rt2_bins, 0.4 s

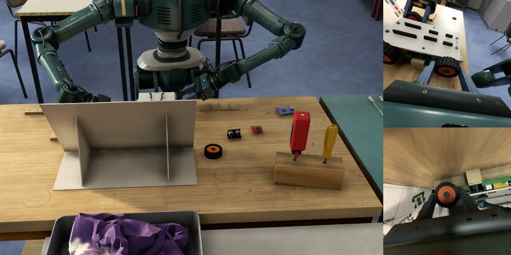R 459 -263 55, 17 87 -47, -98 19 0, 56. L 351 -47 54, -16 -87 -46, -98 18 0, 56. Base. Camera 1769 -355 844, -82 20 -54, 24 97 0

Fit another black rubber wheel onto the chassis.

0 128 128 128 128 128 128 147 128 126 128 128 128 128 147 128 128 128
